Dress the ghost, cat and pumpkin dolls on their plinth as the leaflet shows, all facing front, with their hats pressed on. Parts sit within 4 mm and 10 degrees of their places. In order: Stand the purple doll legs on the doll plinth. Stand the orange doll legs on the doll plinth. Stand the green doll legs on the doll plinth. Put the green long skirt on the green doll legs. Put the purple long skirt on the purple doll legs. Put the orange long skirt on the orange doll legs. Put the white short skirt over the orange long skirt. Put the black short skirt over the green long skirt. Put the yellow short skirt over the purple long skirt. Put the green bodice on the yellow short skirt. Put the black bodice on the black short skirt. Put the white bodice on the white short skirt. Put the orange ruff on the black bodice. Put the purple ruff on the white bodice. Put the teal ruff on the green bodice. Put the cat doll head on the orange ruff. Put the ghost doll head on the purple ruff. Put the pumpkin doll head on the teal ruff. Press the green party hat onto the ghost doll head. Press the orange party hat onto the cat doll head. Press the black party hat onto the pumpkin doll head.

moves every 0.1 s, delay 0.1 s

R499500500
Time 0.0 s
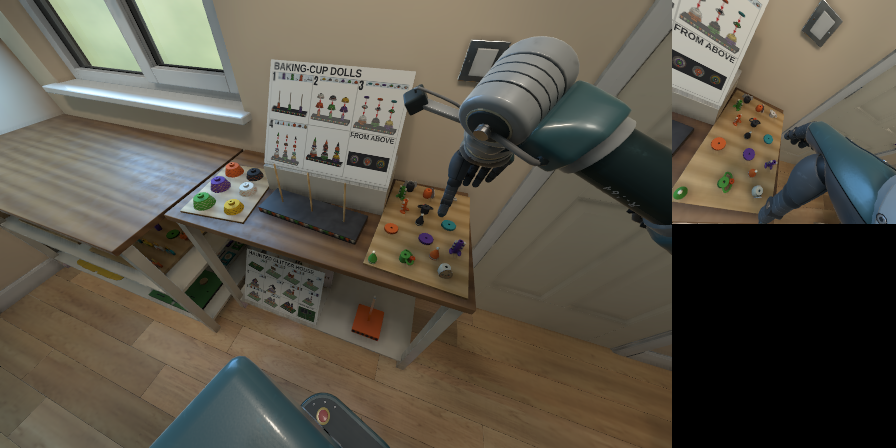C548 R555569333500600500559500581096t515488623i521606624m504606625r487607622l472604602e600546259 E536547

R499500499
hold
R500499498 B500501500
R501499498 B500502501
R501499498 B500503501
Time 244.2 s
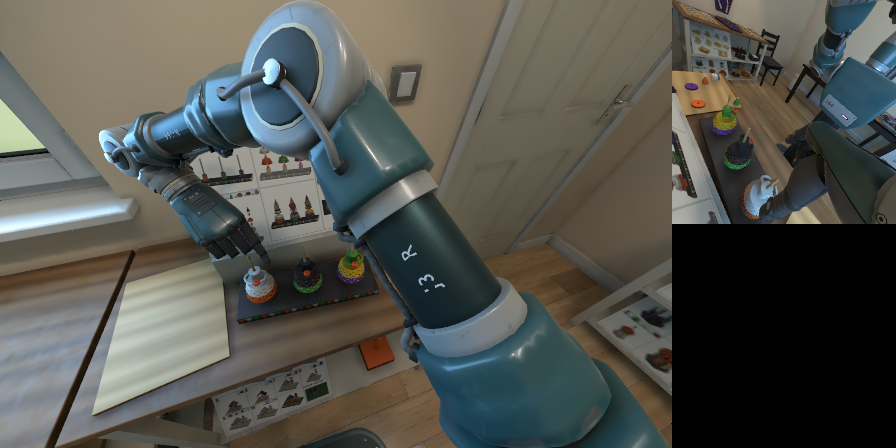C544 R460582321521598508576489436065t515491624i515599626m506544574r490540566l479539560e498514301 E486543

R533497505501482502500t500506500i500498499e540494517
R535498505502481502500t500504500i500496499e543496516
R535497506502481502500t500506500i500497498
R535497507501481502500
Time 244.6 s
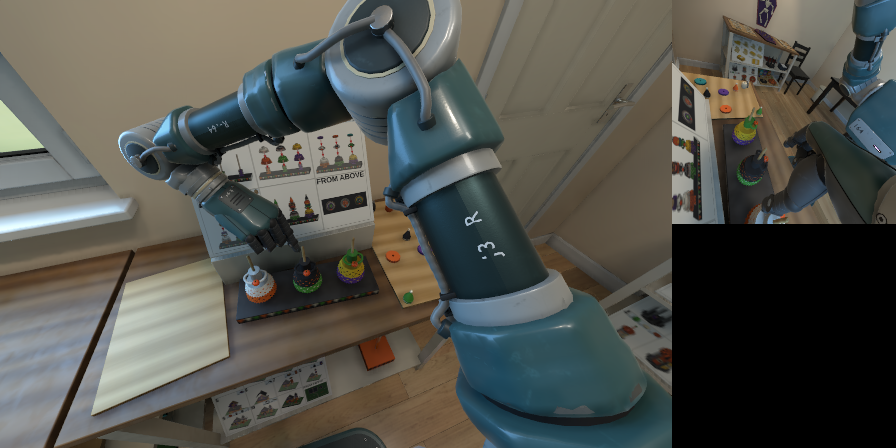C544 R473581324514598514590493457054t515499625i515592627m506544574r490540566l479539560e515511307 E486543

R534497507500481502500t500504499i500495491
R535498508499482501500t500504496
R536499509499482501500t500505493i500497492
R536500510500481501500t500504493i500497494
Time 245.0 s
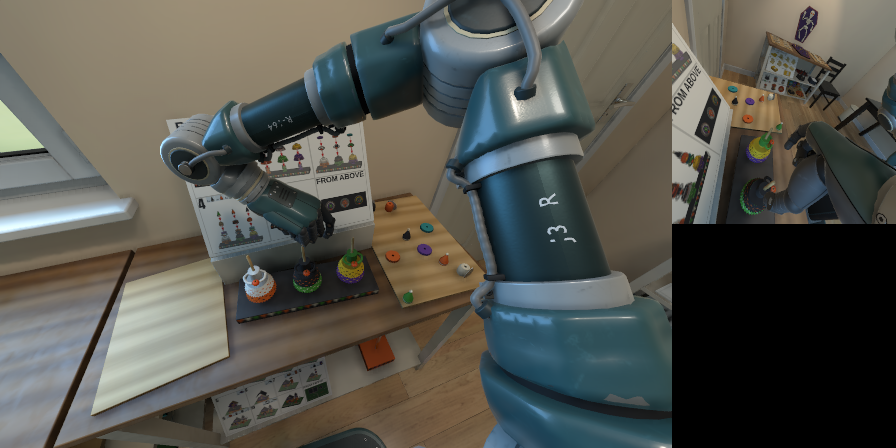C544 R487580328507598518599496484044t515505623i516584619m506544574r490540566l479539560e532507308 E486543

R535501509500481501500t500505491i500496492e544497496
R534501508500481501500t500505491i500496494e544499493
R533501508500481501500t500505492i500497495e546503492
R532503509499481501500t500501499i500499500e546507492
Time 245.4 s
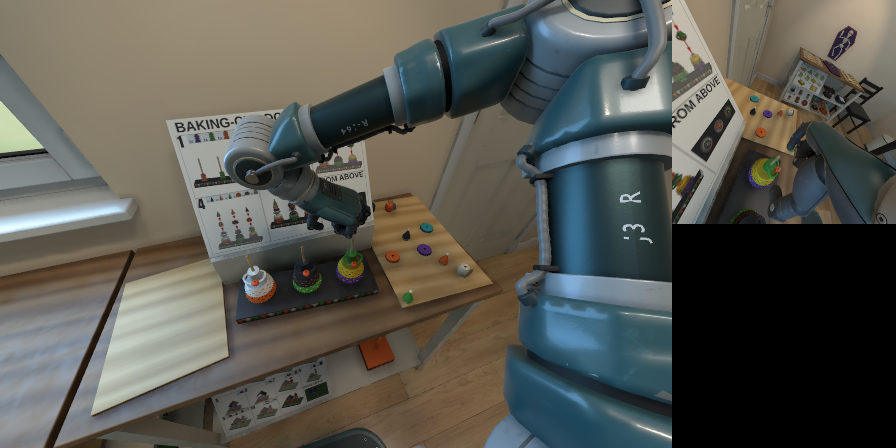C544 R503581332499598518599499512035t516512612i516580610m506544574r490540566l479539560e552506306 E486543

R531506510499481500500t500503501i501497499m500500498r500500498l500500498
R529510512500481500500t500502499i500499500m500499500r500499500l500499500
R528513513500482500500t500504498i500497499m500500498r500500499l500500499
R528514513500482499500t501500497i500501499m500500501r500500501l500500501
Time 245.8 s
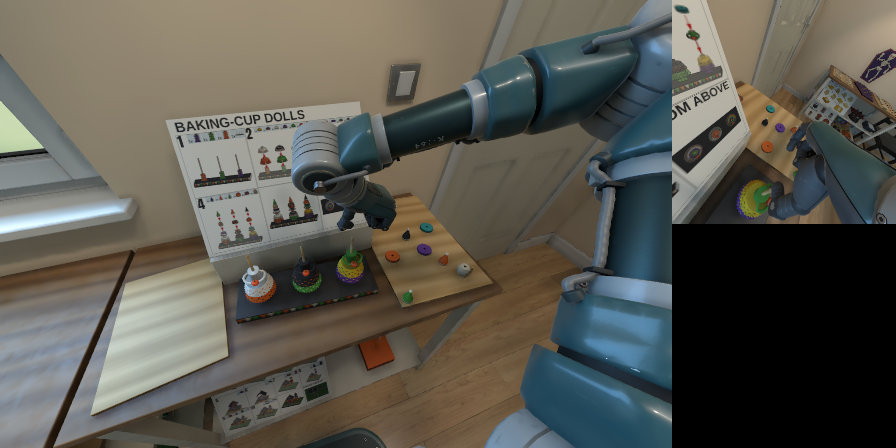C544 R516584337493599515592500540030t515516610i516577608m506544573r490540565l479539559e571510303 E486543

R528515512500481499500
R527517512500481499500t500499499e547538488
R526520512500481500500e547549488
R525530513500482500500e542553487
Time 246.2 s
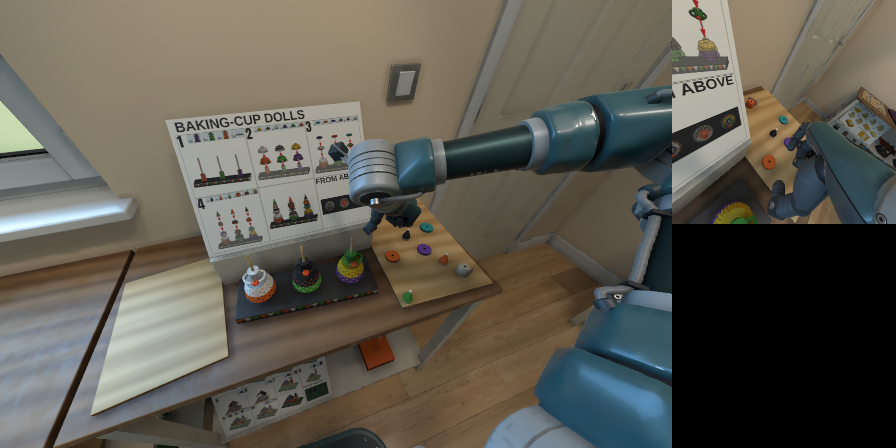C544 R528590343490599512577500564030t516516607i516578607m506544574r490540566l479539559e589521298 E486543

R522539512501483500500e535550485
R518542510501486500500e526543485
R514539507501489500500e519535486
R509534504501492500500e512527490
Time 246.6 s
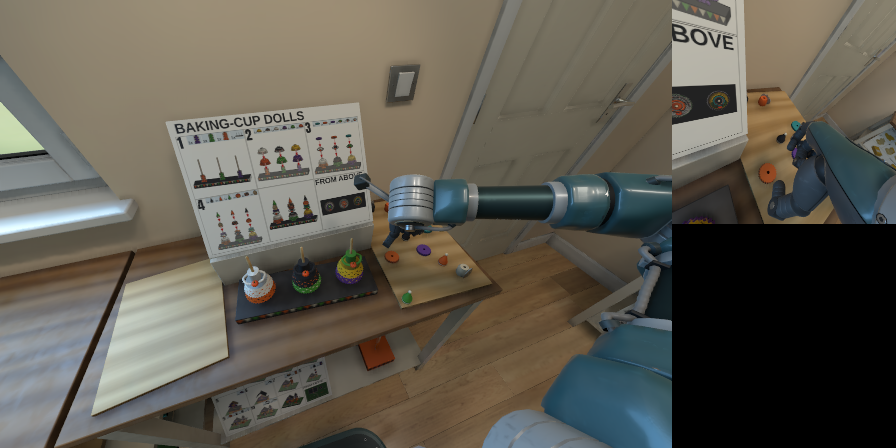C544 R537606348487599509559500581030t516516607i516578607m506544574r490540566l479539560e604542293 E486543

R505529502500495500500
R502524500500497500500
R499519499
R498514499501499500500
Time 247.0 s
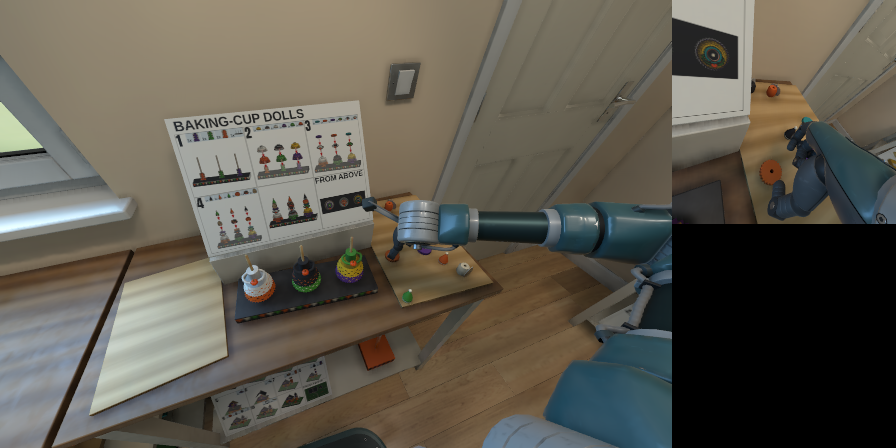C544 R540618350487599508551500586030t516516607i516578607m506544574r490540566l479539560e607549291 E486543

R499510499
hold
hold
hold
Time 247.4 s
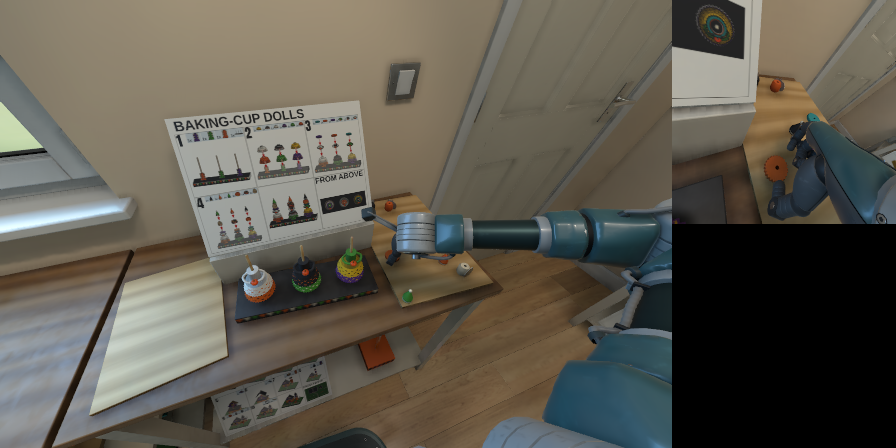C544 R540623350487599508550499586030t516516607i516578607m506544574r490540566l479539560e606550291 E486543

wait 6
R498499499
hold
hold
hold
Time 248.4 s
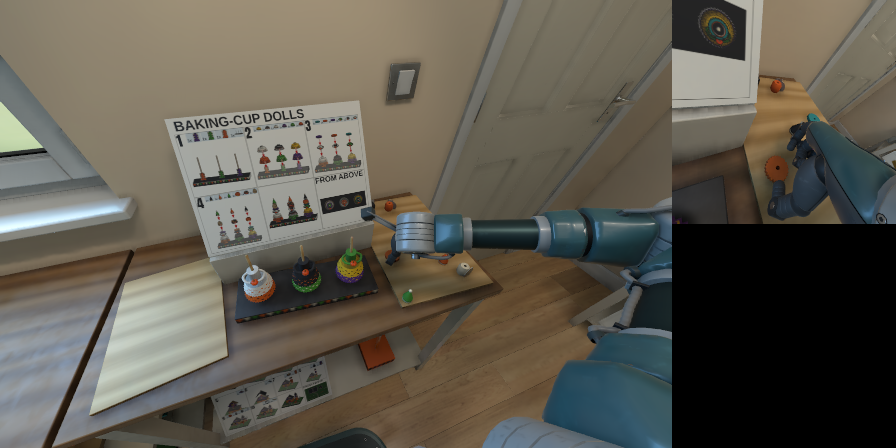C544 R540623350487599509550499586030t516516607i516578607m506544574r490540566l479539560e606550292 E486543

R500502499499500499500
R500505499498500498500
R499508500498500497500
R499509500498500497500
R499508499
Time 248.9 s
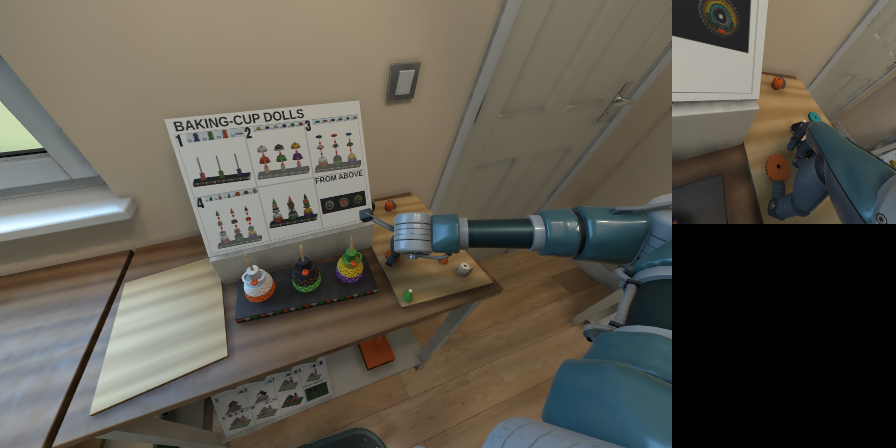C544 R540625350489599506550500586030t516516607i516578607m506544574r490540566l479539560e605550293 E486543

R500506499
R500503499
hold
hold
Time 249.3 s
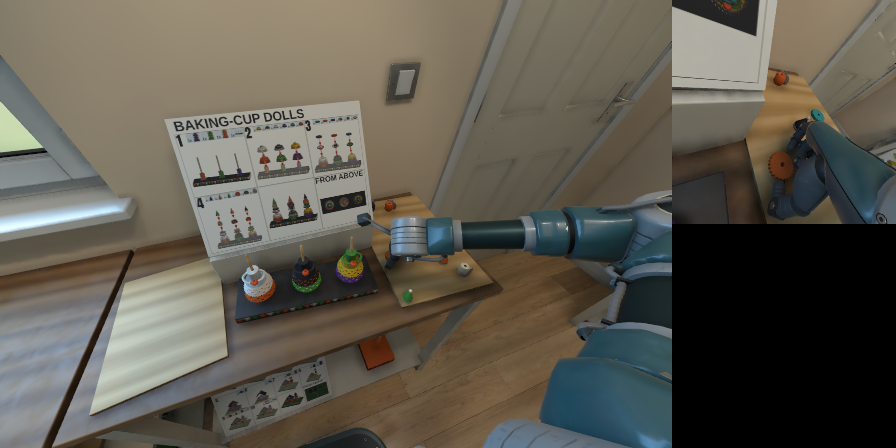C544 R540628350491599505550500586030t516516607i516578607m506544574r490540566l479539560e604551295 E486543

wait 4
R500502499
R500504499500500499500
R500505499e501506500
R499504499e502508499
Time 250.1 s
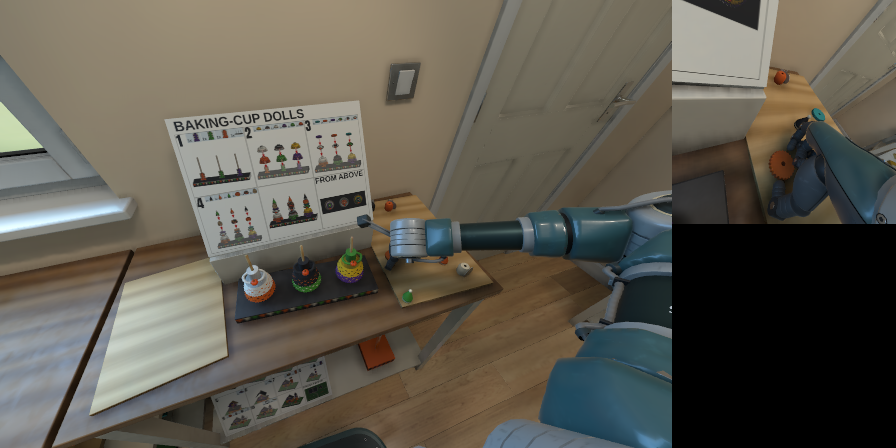C544 R540629350491599505550500586030t516516607i516578607m506544574r490540566l479539560e603551295 E486543

hold
R500501499
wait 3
Rt501506499i500495500
hold
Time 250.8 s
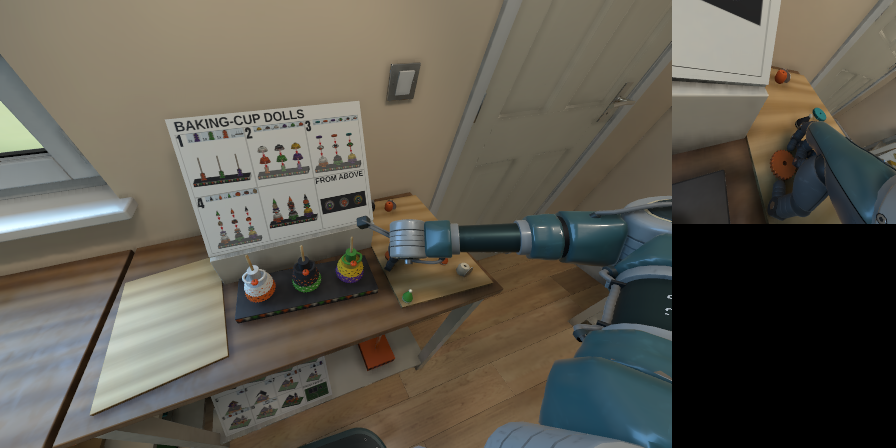C544 R540630350491599505550500586029t516516607i516578607m506544574r490540566l479539560e604553295 E486543

Ri501495500
Rt500501500i500498500
Rt500499500
Rt500501500i500497499m500500497r500500497l501500497
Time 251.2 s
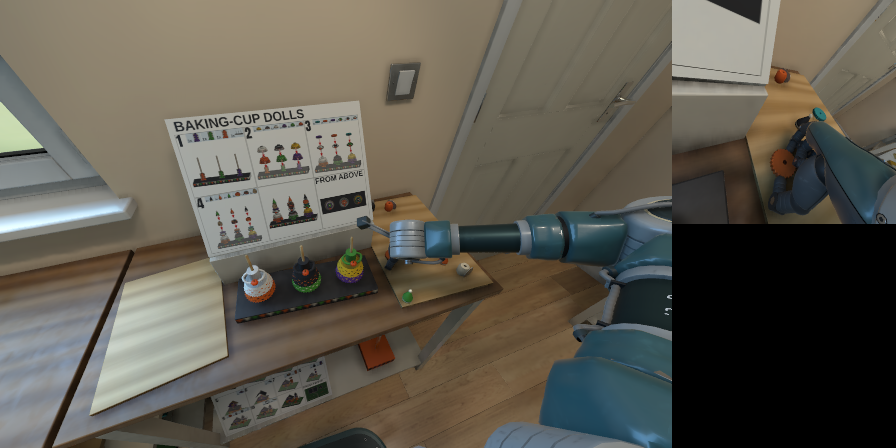C544 R540630350491599505550500586023t517521606i517574607m506544574r490540566l479539560e604553295 E486543

hold
Rt500504499i500496499m500500497r500500497
Rm500500497r500500497l500500498
Rm500500497l500500498
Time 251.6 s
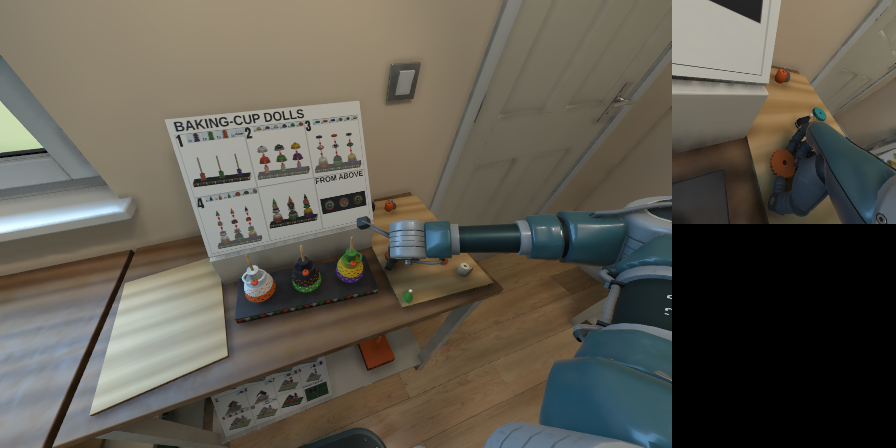C544 R540630350491599505550500586022t516521606i517572607m506544571r490540562l479539557e604553295 E486543

Rt500502500i500498500m500500497r500501498l500501498
R499498499
R499496499
R499494499
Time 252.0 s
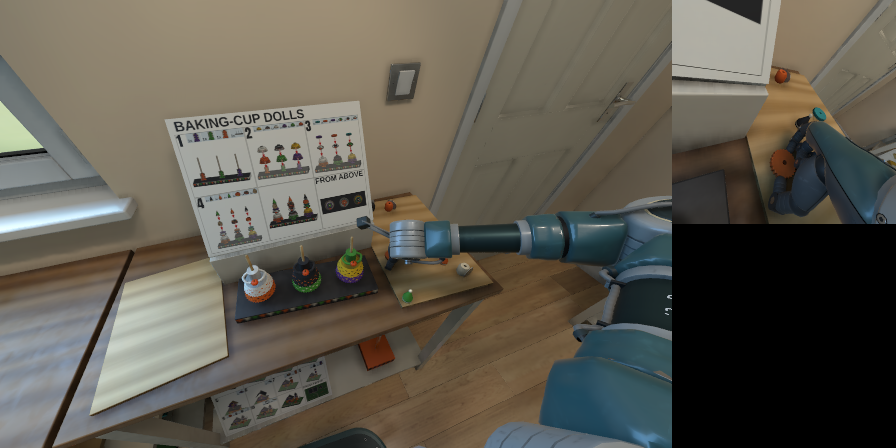C544 R540630350491599505550500586022t516521606i517573608m506544567r490541560l479540554e604553295 E486543

R499493499
R499492499
R499492499
R500492499
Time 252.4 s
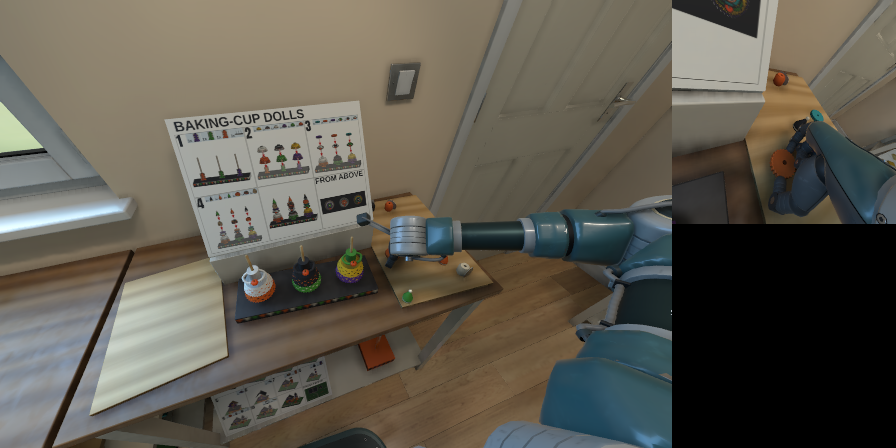C544 R540627350491599505550500586022t516521606i517573608m506544567r490541560l479540554e604552295 E486543

R500492499
R499494499
R499497499
hold
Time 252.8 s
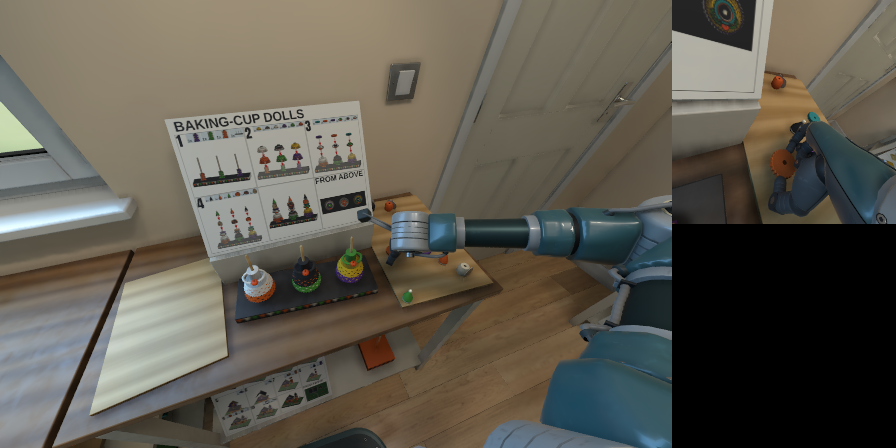C544 R540624350491599505550500586022t516521606i517573608m506544567r490541560l479540554e605552294 E486543

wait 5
R500494499
R500487498
R498476497
R495466496
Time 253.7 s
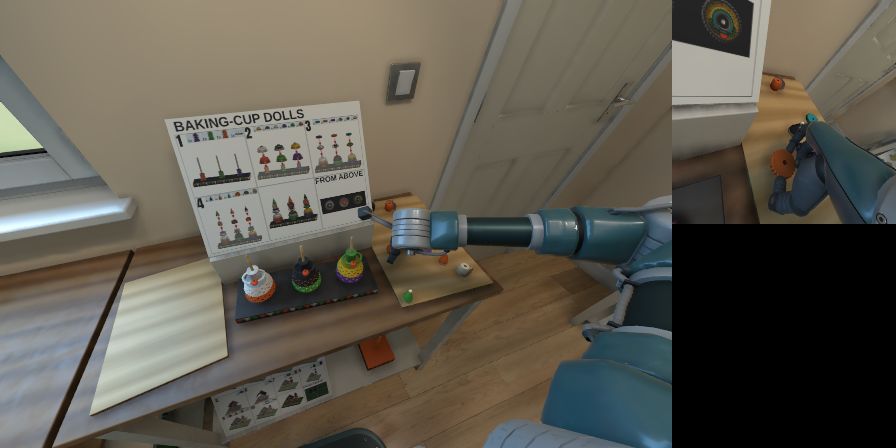C544 R540622350491599505550500586022t516521606i517573608m506544567r490541560l479540554e605551293 E486543

R491460494
R486457491e496484502
R483457489e493481505
R480459487
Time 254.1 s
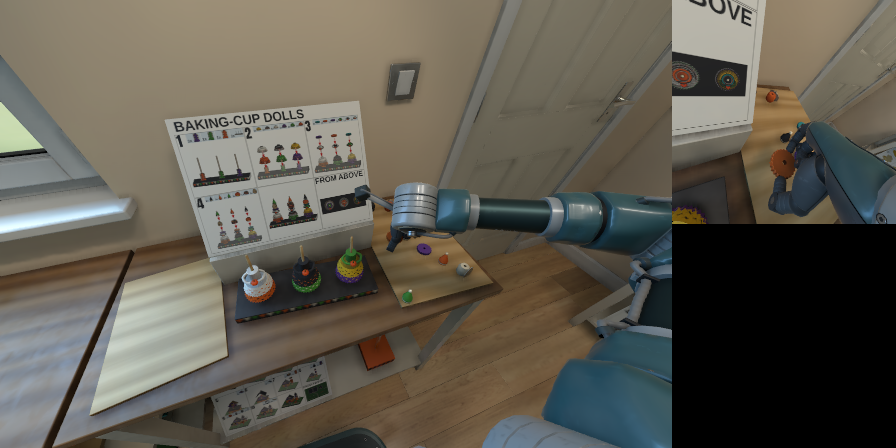C544 R537606348491599505550500586022t516521606i517573608m506544567r490541560l479540554e605547292 E486543

R475464484i500497499m500500501
R470467482t501503499i501496499
R465474481m500500499r500501499
R461482481t501504499i501495499l500501499e469477520
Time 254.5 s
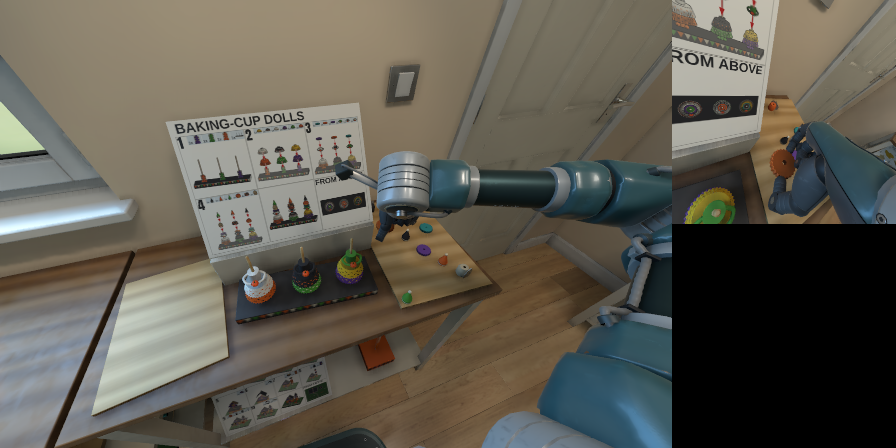C544 R527591342491599505550500586022t517521606i517572607m506544568r490541560l479540554e599539297 E486543

R457491482t500503499i500496499m500501498r499501498
R455496483t500504499
R455499485m500500499l500500499
R457500486m500500499
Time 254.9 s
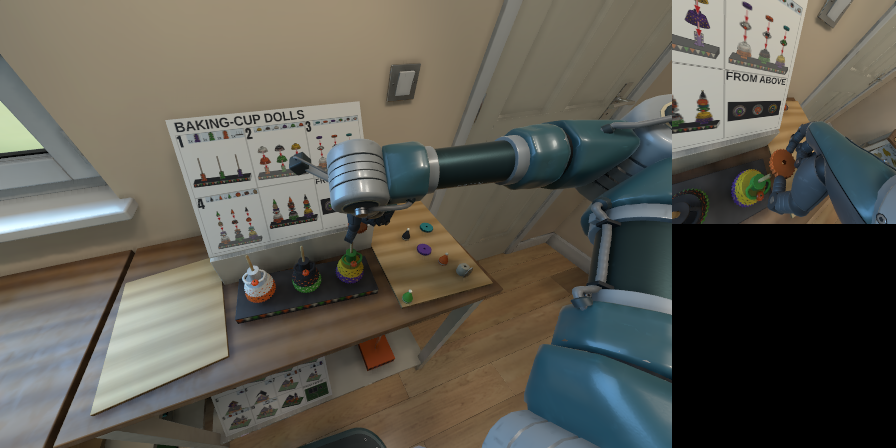C544 R510586334492599505550500586022t517521606i517572607m506545566r490542558l478541553e583529307 E486543

R461501487e459489515
R465502488e462485509
R469503490e466483504
R473503492t500503499e470488503
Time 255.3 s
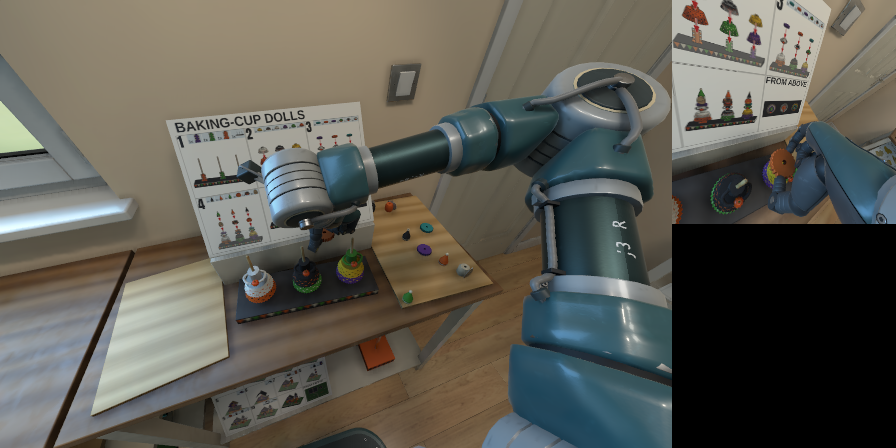C544 R493587329492600505551500586022t517521606i517572607m506544565r490542558l478541553e564524314 E486543

R478504494t499502500i500497500m500500501
R484505495m500500502r500500501l501499501
R491506496r500500502
R496505498m500499502l501499502
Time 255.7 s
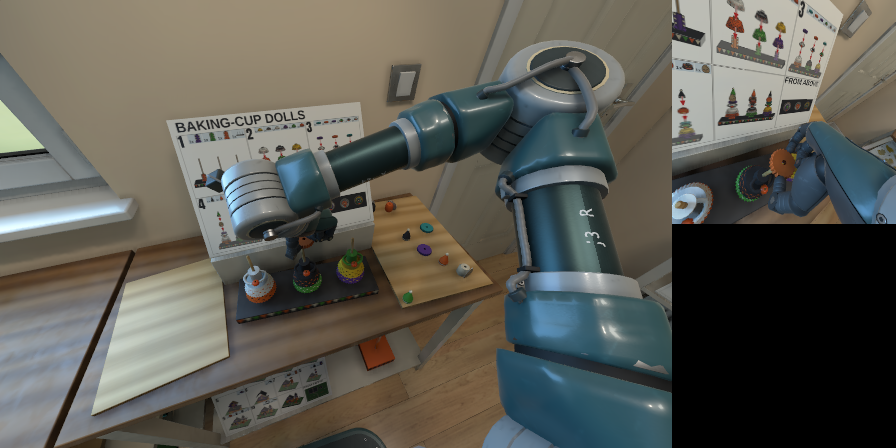C544 R484588326492600505550500586022t516521607i516572608m506544566r490542558l478541553e554521316 E486543

R499503499
hold
hold
hold
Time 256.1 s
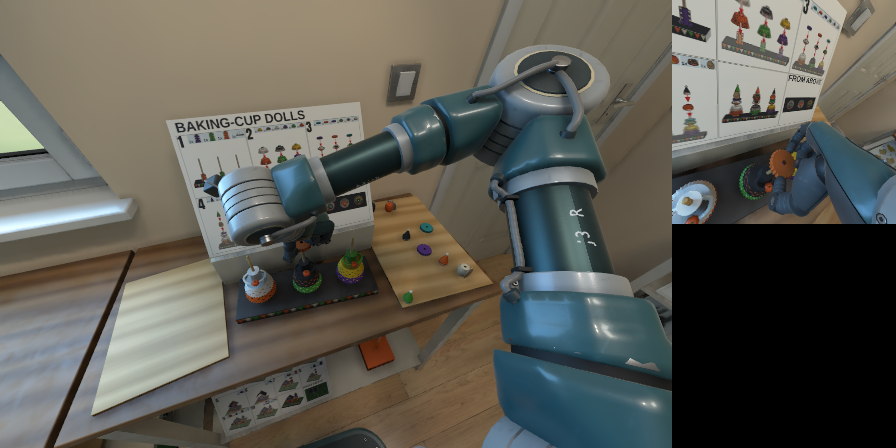C544 R483590326491599505550500586022t516521607i516572608m506543568r490542560l479540555e552521316 E486543

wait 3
R499501498
R500502497
R500503497
R500504498
R499505499
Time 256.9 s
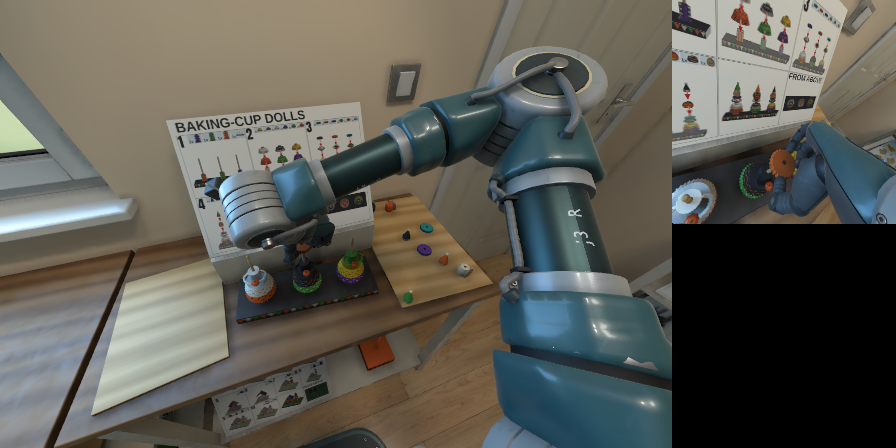C544 R483591326491599505550500586022t516521607i516572608m506543568r490542560l479540555e552522317 E486543

R499506499
R499506498
R499506498
R499505498
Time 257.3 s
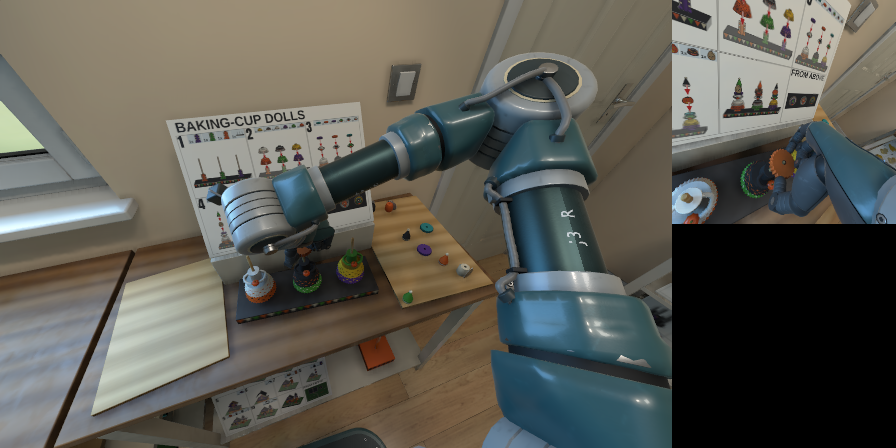C544 R483594326491599505550500586022t516521607i516572608m506543568r490542560l479540555e552523317 E486543

R500504499
R500502499
hold
hold
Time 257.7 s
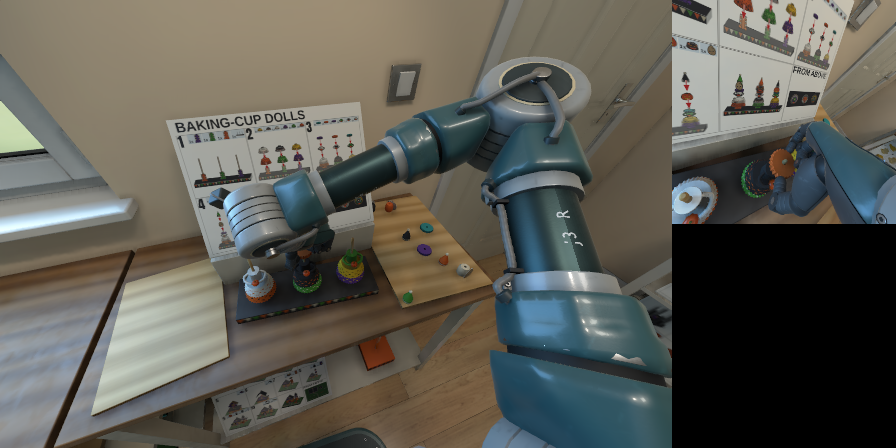C544 R483595326491599505550500586022t516521607i516572608m506543568r490542560l479540555e551524318 E486543

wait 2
R499502499
R500504499
R500508499
R500510499
R499511499
